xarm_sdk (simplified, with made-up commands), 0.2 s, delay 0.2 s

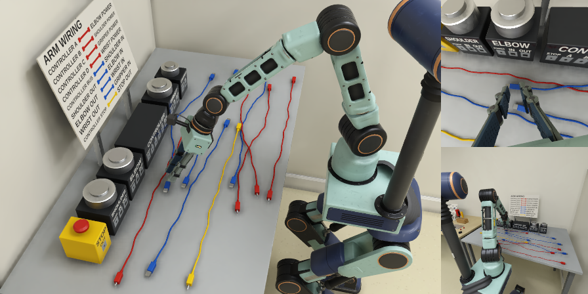R 554 171 64, 45 21 -87, 42 -91 0, 25. Base. Camera 188 1059 1055, 17 -71 -68, -97 -24 0
arm.set_servo_cartesian([553.8, 171.2, 63.6, -179.9, -29.6, 24.8])
arm.set_gripper_position(153)
base.move(0.0, 0.0, 0.0)

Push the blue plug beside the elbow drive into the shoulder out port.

arm.set_servo_cartesian([557.6, 168.4, 65.2, -180.1, -29.5, 43.4])
